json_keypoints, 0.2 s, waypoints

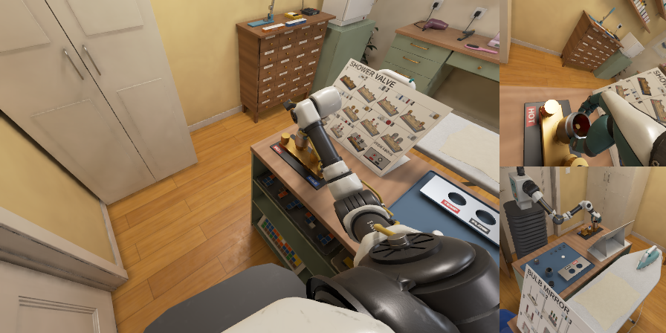R 527 -490 118, -1 -2 -100, 85 -52 0, 46, tips 15 15 125, 24 75 125, 6 77 126, -10 43 56, -22 42 51. Base. Head -25 50. Camera 66 -38 643, 57 -27 -77, -42 -91 0
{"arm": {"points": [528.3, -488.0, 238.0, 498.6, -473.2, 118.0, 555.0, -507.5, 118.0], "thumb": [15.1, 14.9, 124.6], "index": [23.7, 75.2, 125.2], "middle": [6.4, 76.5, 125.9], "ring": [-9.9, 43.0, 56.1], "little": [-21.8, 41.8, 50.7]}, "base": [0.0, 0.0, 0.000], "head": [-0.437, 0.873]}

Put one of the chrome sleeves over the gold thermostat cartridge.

{"arm": {"points": [528.3, -488.5, 229.9, 504.9, -477.4, 109.9, 549.0, -504.2, 109.9], "thumb": [16.2, 33.8, 121.6], "index": [22.6, 66.0, 123.7], "middle": [6.1, 65.7, 122.7], "ring": [-10.1, 42.4, 55.8], "little": [-21.4, 41.4, 51.5]}, "base": [0.0, 0.0, 0.001], "head": [-0.421, 0.870]}
